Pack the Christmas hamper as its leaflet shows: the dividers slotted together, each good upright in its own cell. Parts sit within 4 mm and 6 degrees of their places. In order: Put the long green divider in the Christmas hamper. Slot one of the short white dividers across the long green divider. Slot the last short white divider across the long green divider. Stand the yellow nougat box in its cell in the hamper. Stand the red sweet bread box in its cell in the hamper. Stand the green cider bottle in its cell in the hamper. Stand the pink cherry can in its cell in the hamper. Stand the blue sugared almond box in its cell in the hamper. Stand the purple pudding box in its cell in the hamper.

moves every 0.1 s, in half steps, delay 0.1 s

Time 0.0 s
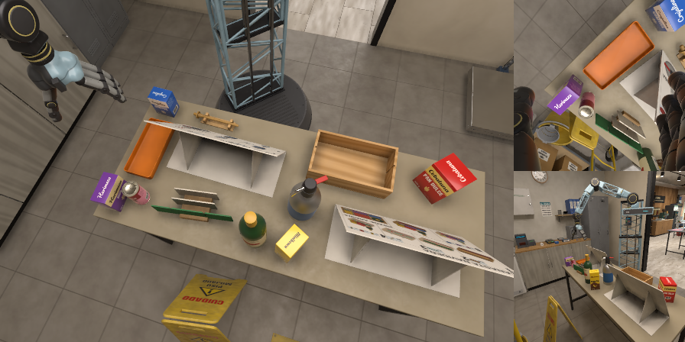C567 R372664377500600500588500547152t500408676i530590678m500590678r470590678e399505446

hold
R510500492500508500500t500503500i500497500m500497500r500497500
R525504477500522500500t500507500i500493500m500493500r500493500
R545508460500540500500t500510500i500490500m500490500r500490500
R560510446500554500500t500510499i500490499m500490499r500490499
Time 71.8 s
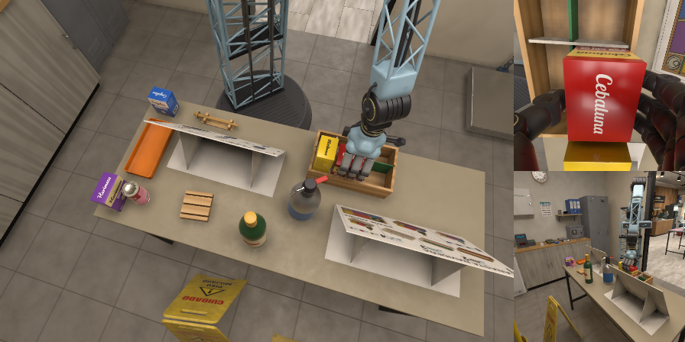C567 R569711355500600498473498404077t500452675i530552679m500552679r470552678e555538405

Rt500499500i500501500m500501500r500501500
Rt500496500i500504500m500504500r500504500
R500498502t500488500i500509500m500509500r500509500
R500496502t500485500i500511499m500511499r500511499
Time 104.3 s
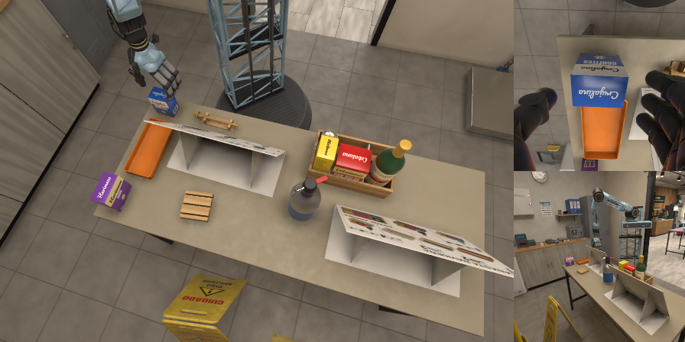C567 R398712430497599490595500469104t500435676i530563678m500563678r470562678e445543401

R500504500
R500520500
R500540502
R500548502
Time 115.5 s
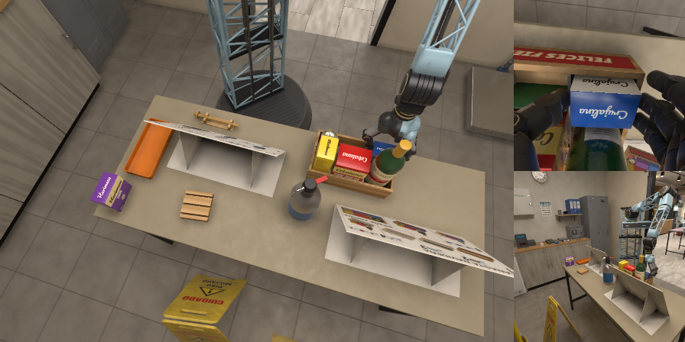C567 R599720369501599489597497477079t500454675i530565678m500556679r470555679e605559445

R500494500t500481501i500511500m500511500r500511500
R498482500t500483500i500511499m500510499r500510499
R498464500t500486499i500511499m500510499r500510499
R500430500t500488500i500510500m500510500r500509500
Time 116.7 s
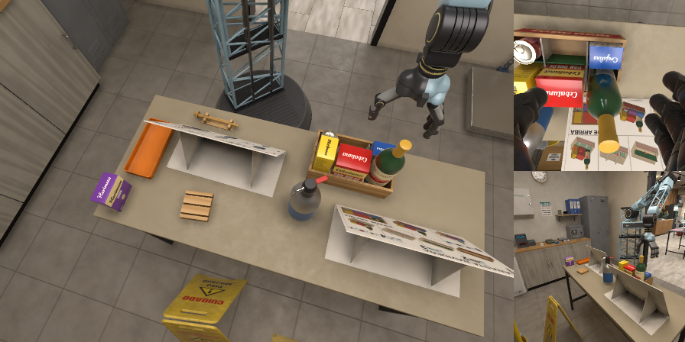C567 R593673368501599489596496473127t500424676i530583678m500574678r470574678e597527462

R385436480504522502500i500497500
R373458479504524502500i500497500
R365476477502526502500i500497500e458478454
R363490477502526500500i500498500e458486446
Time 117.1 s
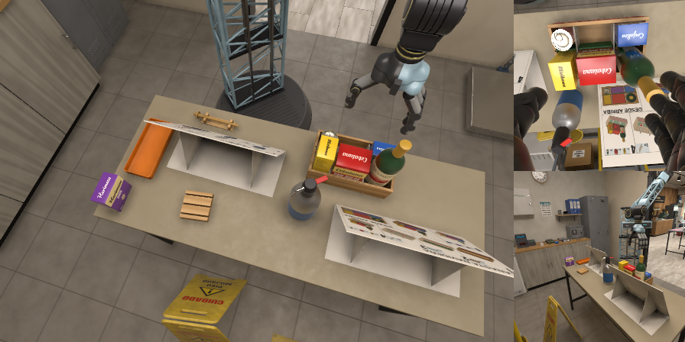C567 R570659364499600490591497459127t500424676i530579678m500574678r470574678e589518460

R365498479502526500500i500498500e462496441
R367508481502526500500i500498500e466506437
R379512483502524502500i500497500e466510437
R422510489502516502500i500497500e478510459
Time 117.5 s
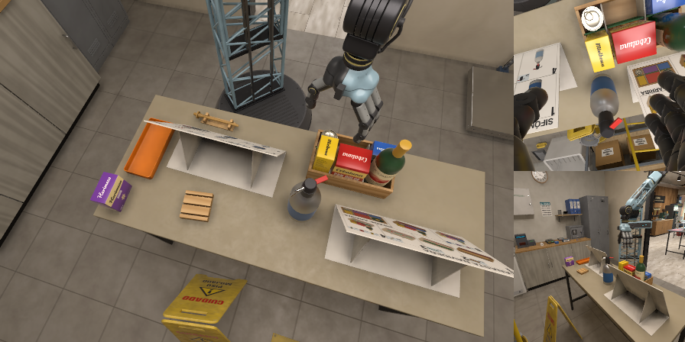C567 R542658360498600492582497442127t500424676i530577678m500574678r470574678e581516448

R470504497e493504484
Re504502500
hold
hold
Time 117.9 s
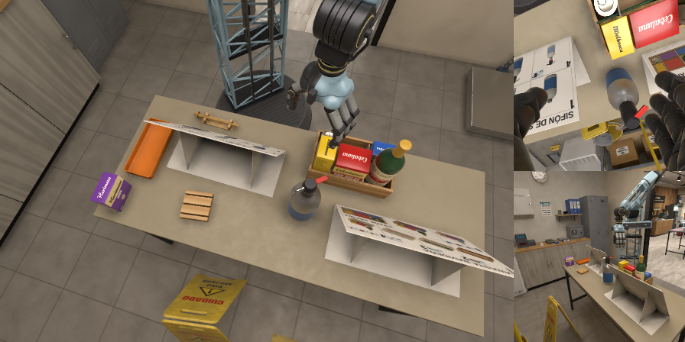C567 R532659359497600493577498437127t500424676i530574678m500574678r470574678e577517442

hold
R448506490500510500500
R393514480502520500500
R361518475502526498500
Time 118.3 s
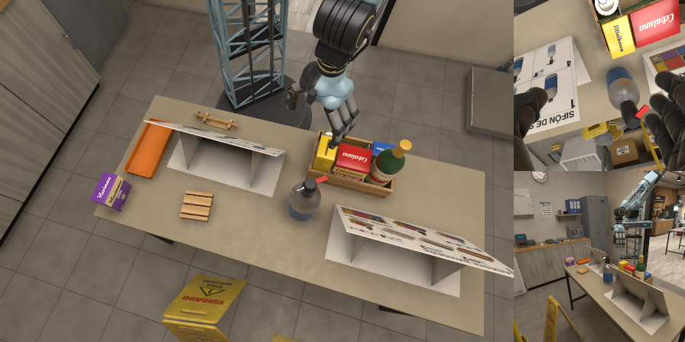C567 R529660358496600493576498435127t500424676i530574678m500574678r470574678e577518440

R361514479502526498500
R365512485502526498500e435520422
R363512481500526500500e431522423
R363512477500526500500e431528427
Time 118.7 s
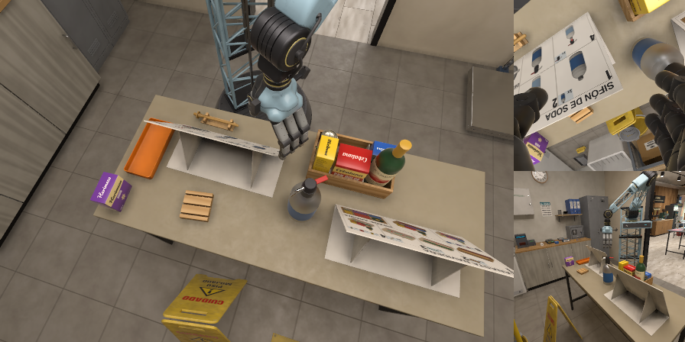C567 R500663354496600496562499422127t500424676i530574678m500574678r470574678e565523423

R367512479502526500500e431534428
R369512481500526500500
R367512479500526500500
R363512479500526500500
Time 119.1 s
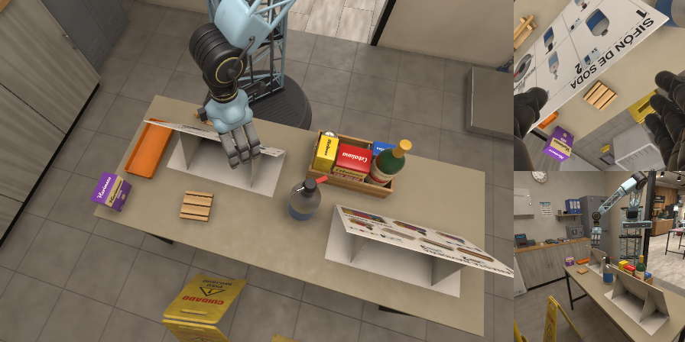C567 R472666349496600497547499412127t500424676i530574678m500574678r470574678e550529408

R365512479500526498500
R365514481500526498500
R363514481500526500500
R363514479500526500500e398546454
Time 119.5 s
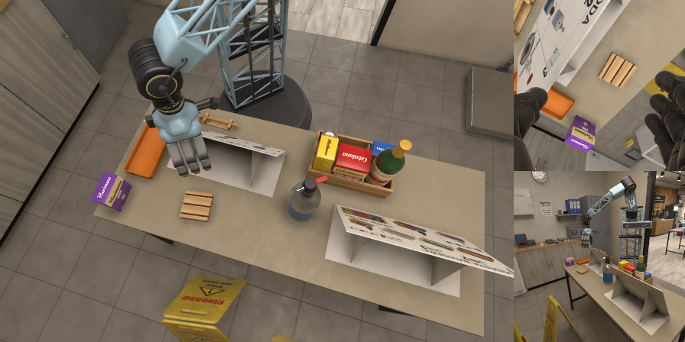C567 R444668345497600499529500404127t500424676i530574678m500574678r470574678e532539395

R365514477500524498500e390548458
R363512479500524498500e389550464
R363512479498526500500e389552470
R367520479498526500500e387554478
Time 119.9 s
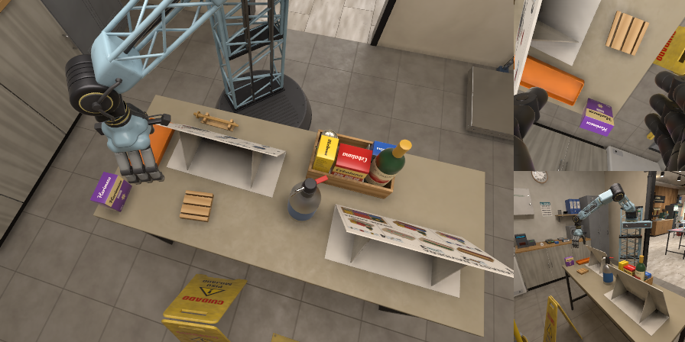C567 R416671341498600501511501401127t500424676i530574678m500574678r470574678e510550385

R371532481498524500500e385564482
R373546483498524500500
R379556485498522500500
R393574486498520500500
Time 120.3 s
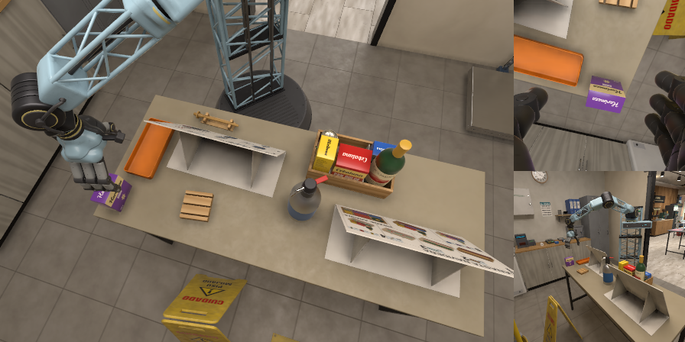C567 R388678336499600502492502400127t500424676i530574678m500574678r470574678e486564381

R409592485498518500500
R435610486496514500500
R458616490496508500500
R480598493496504500500
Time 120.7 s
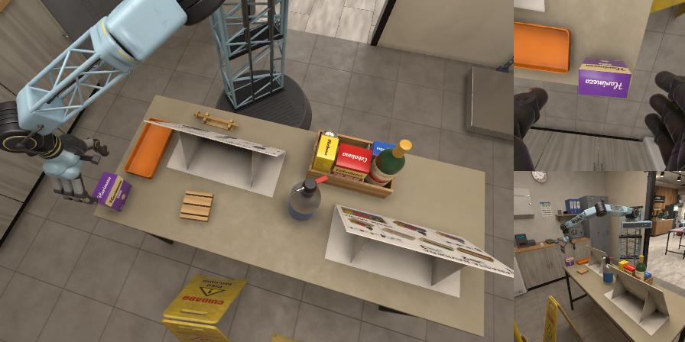C567 R368699334501600502479502402127t500424676i530574678m500574678r470574678e461589383

R494570494
R502534496
R504512498498500502500
hold
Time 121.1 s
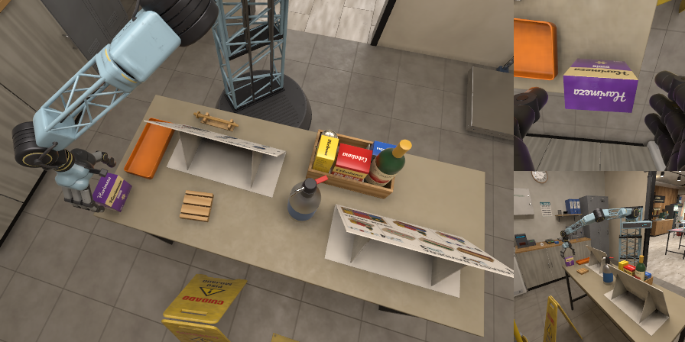C567 R366712333501600501477501403127t500424676i530574678m500574678r470574678e458596384

hold
R498514500
R498528500
R498534500
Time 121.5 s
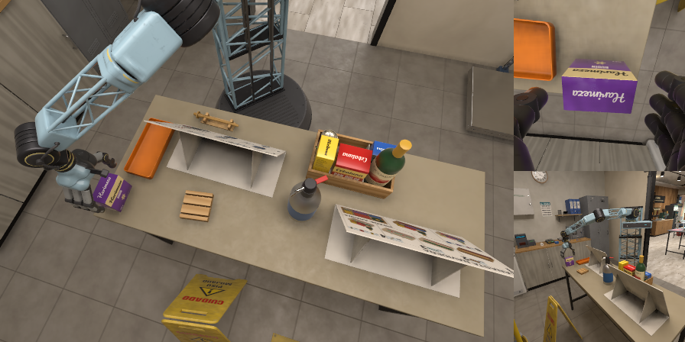C567 R366712333500600501477501403127t500424676i530574678m500574678r470574678e458596384

R500528498
R502516500498502500500
R502506500
hold
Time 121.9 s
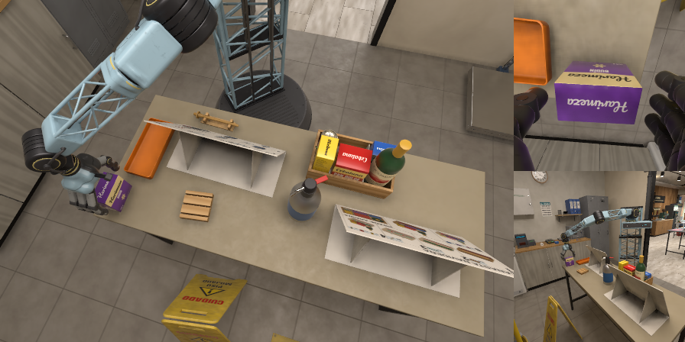C567 R366718332500600501477501403127t500424676i530574678m500574678r470574678e457600385

hold
Rt500515502m500484502r500484502
Rt500525504
Rt500525503m500484502r500484502
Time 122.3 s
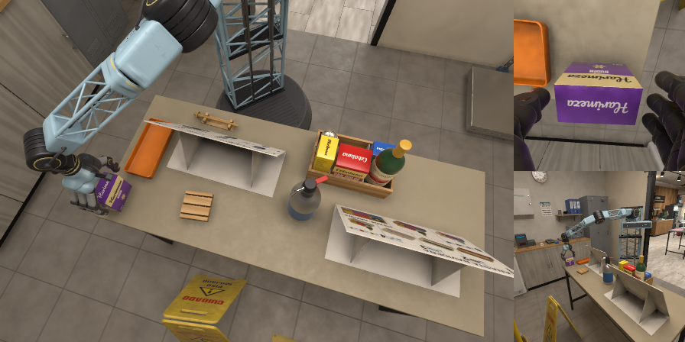C567 R366718332500600500476500403112t500431677i530574678m500566679r470566679e457600384

Rt500525501m500484500r500484500
Rt500525500m500484500r500484500
Rt500525500
Rt500527499
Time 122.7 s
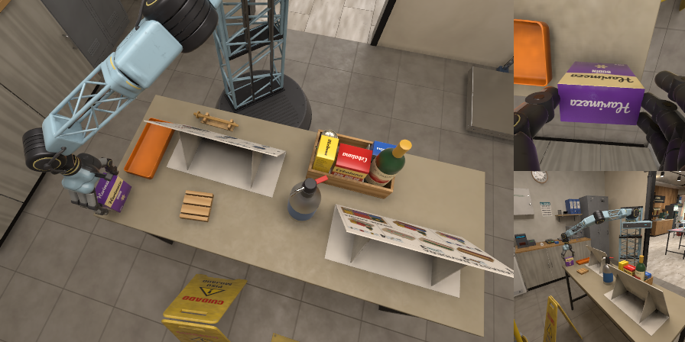C567 R366718333500600501476501403097t500441680i530574678m500561680r470561680e457600384

hold
Rm500484500r500484500
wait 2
R498484500
R498462500
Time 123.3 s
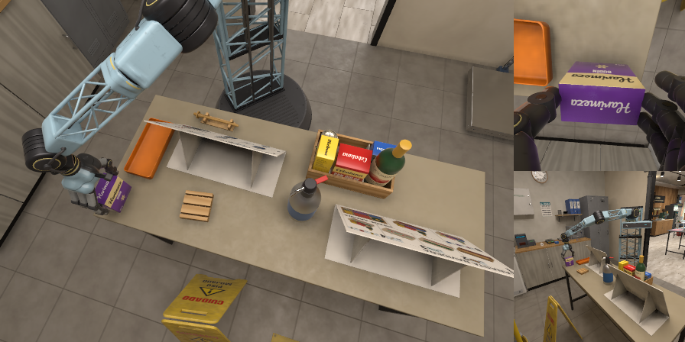C567 R366717333501600501476501403096t500442680i530574678m500562680r470561680e457600384

R498428500e514444493
R500400502e518430493
R498380502e516422495
R500372500e520420499
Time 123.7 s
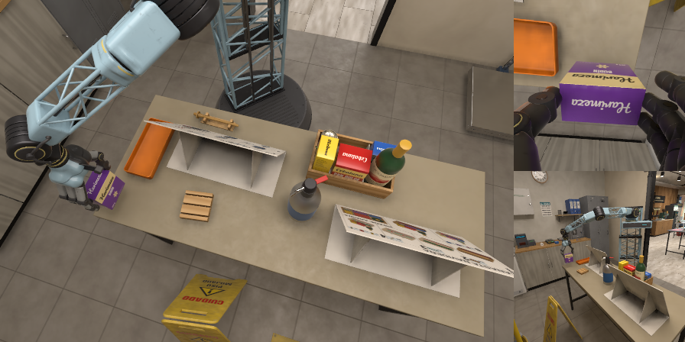C567 R366699333500600500476500403096t500442680i530574678m500562680r470562680e460587383

R504362500502498500500e522418501
R512362502502496500500e530418503
R530368507502494500500e544416502
R550376510502490500500e562410504
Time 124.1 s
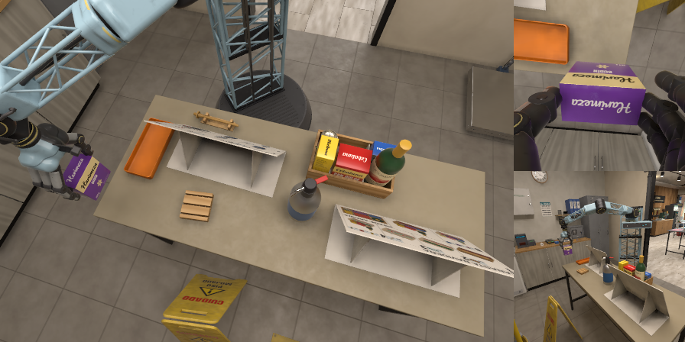C567 R367675333500600500478500402096t500442680i530574678m500562680r470562680e465574383

R575388517502486502500e584406505
R593402524504482502500
R611422524504478502500
R621440521504474502500
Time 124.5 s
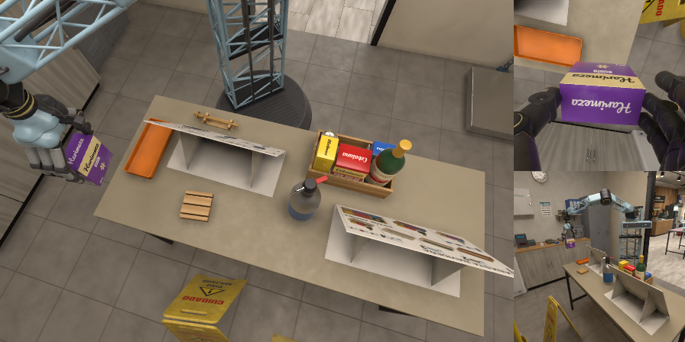C567 R383654337499600500489500401096t500442680i530574678m500562680r470562680e482554385

R627458523504474502500
R629472529506472500500
R631482531506472500500e611444536
R633488529504472502500e610446542
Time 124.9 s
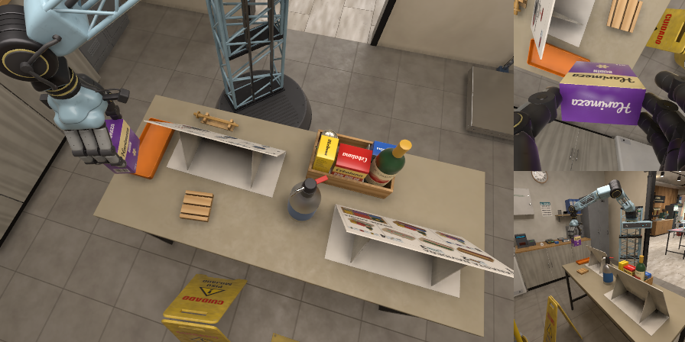C567 R409646342497600501509502400096t500442680i530574678m500562680r470562680e506540389

R637492527504472502500e610452546
R637492527504472502500e608458550
R635494525504472502500e602460556
R633494523502472502500e596462560
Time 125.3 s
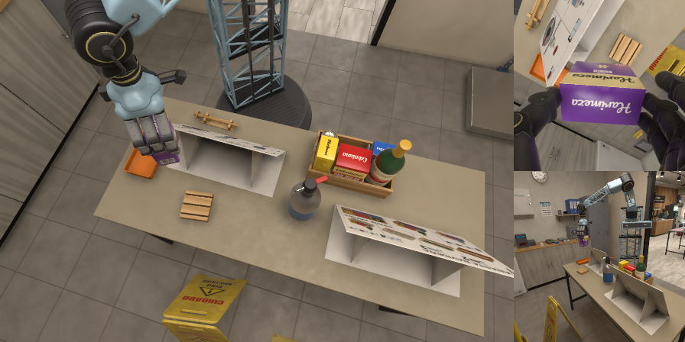C567 R437644348495600502528503404096t500442680i530574678m500562680r470562680e529529399

R633496523502472502500e593466565
R631496525502474502500e589468567
R631496525502474502500e583470571
R629494527502472502500e577470575
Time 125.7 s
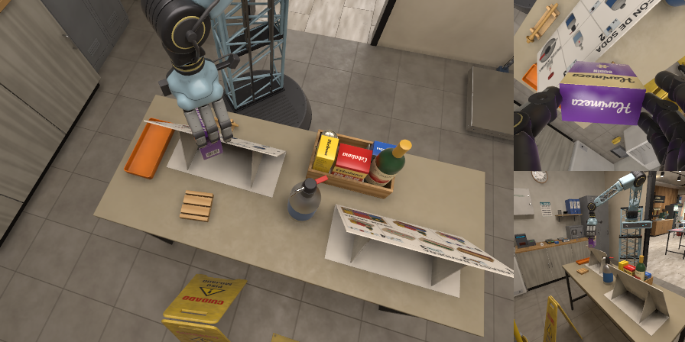C567 R465644353493600501546504412096t500442680i530574678m500562680r470562680e548522413

R631494527502472502500e573474579
R631494527502472502500e571476581
R633494527502472502500e565478584
R633492527502474502500e561480586
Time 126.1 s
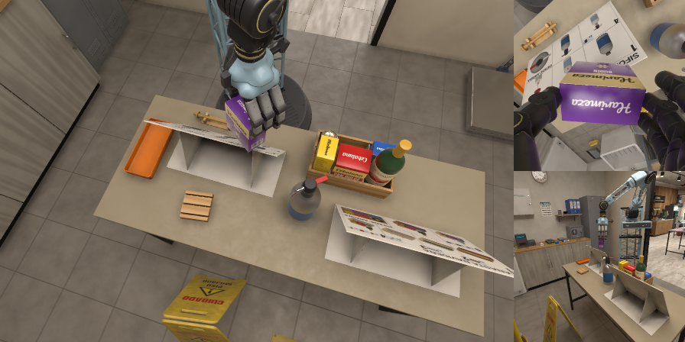C567 R492643358491600500564506423096t500442680i530574678m500562680r470562680e564516429

R633494529500474502500e557482586
R631496531500472502500e553486586
R633498531500472502500e547490584
R633498525500472502500e543494580
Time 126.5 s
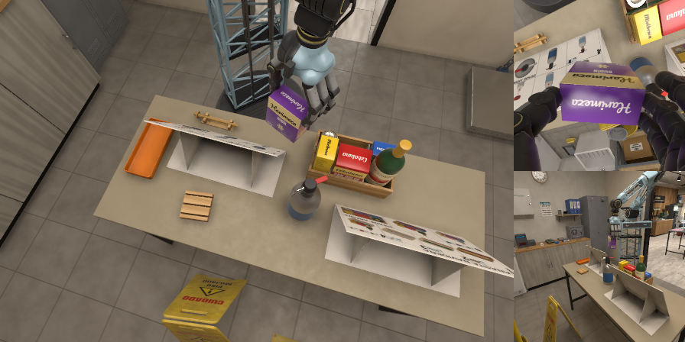C567 R520642364489599499577508437096t500442680i530574678m500562680r470562680e577512447

R633502527500472502500e541498575
R631510529500472502500e539504571
R629524529500474502500e538512561
R623538527500474502500
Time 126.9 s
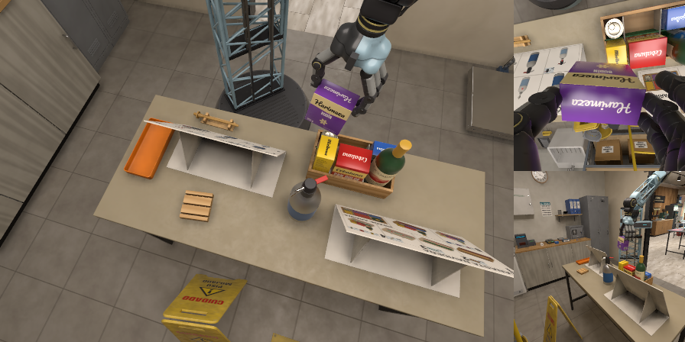C567 R547644370487599496588509454096t500442680i530574678m500562680r470562680e586512464

R613560524498476500500
R603580524498478500500
R583598519500482500500
R560608512500488500500e535558481
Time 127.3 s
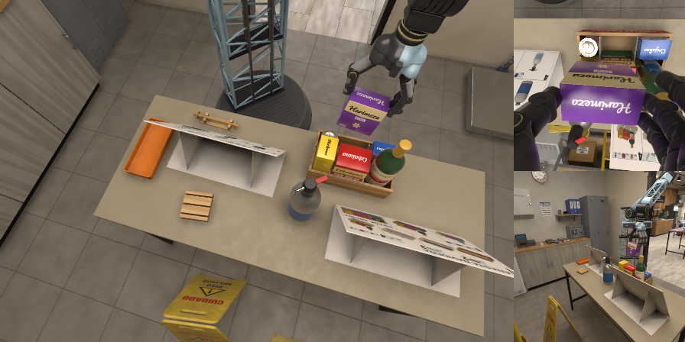C567 R571658375487599493595511469096t500442680i530574678m500562680r470562680e595519472

R536610505498492498500e525556467
R518604501498496498500e519552461
R504594502
R498582500
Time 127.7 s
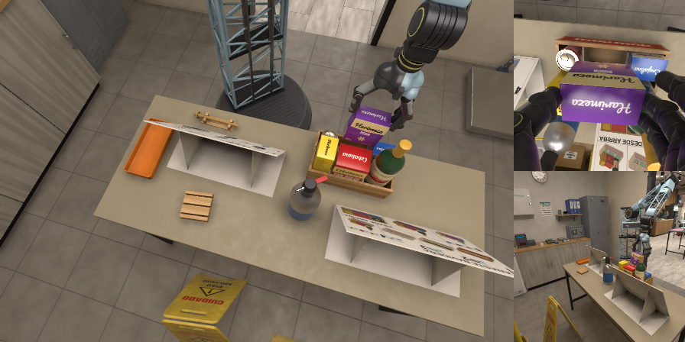C567 R578681377486599493596511474096t500443680i530574678m500562680r470562680e602532467

R496564498
R496546498
R498524500
hold
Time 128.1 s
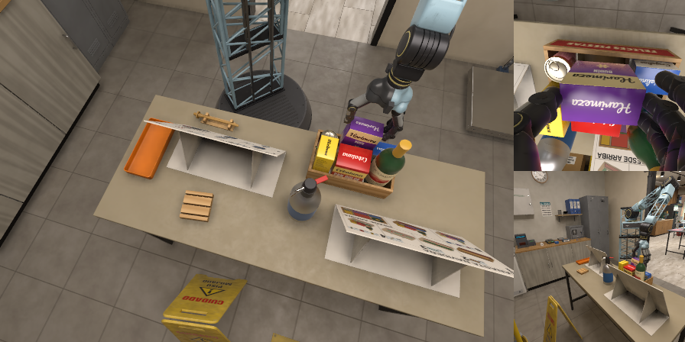C567 R578693376487599493596511474096t500443680i530574678m500562680r470562680e605541460

hold
R498498500
R500500500
R498506502
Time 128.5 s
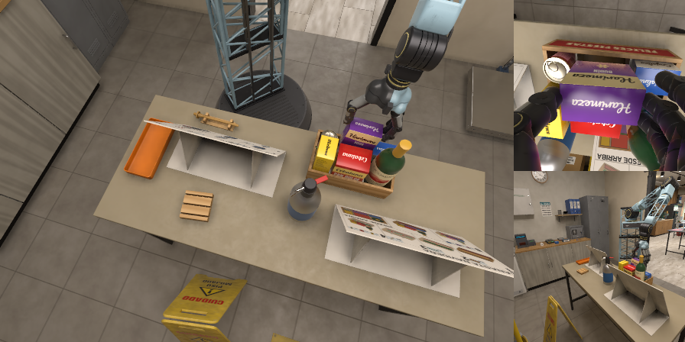C567 R578694376487599492596510474096t500443680i530574678m500562680r470562680e604541460

R498514504498500502500
R498516504
R502514502
R506512502
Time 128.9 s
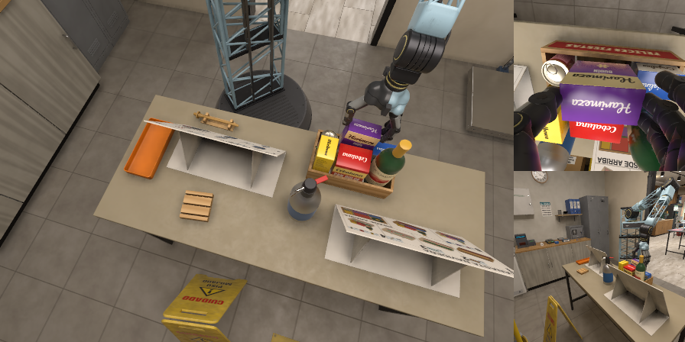C567 R578697377486599492596511474096t500443680i530574678m500562680r470562680e605543460

R508510506
R508512506
R502516500502500498500
R492524492506500494500
